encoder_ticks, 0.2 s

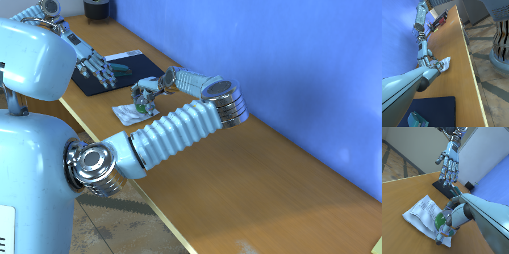R joints -44 128 60 105 126 -24 -22, 623 -172 29, 0 0 -100, 71 71 1, 67, tips 16 48 128, 25 129 128, 6 133 128, -11 129 123, -28 129 106. L joints 110 50 -61 56 118 -92 -72, 674 73 80, 13 22 -97, 25 93 25, 54, tips 57 -140 61, 29 -204 86, 5 -218 92, -19 -207 87, -45 -175 76. Torso joints 126. Camera -467 -413 750, 81 5 -58, 13 -99 9
1542,3501,2735,3238,3483,1770,1803,67,16,48,128,25,129,128,6,133,128,-11,129,123,-28,129,106,3300,2615,1357,2682,3396,1002,1229,54,57,-140,61,29,-204,86,5,-218,92,-19,-207,87,-45,-175,76,126

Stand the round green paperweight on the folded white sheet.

1542,3500,2734,3240,3481,1771,1804,52,16,57,129,24,121,128,6,126,128,-11,126,123,-28,128,106,3300,2615,1357,2683,3396,1002,1229,54,58,-140,61,29,-204,86,5,-218,92,-19,-206,87,-45,-175,76,126
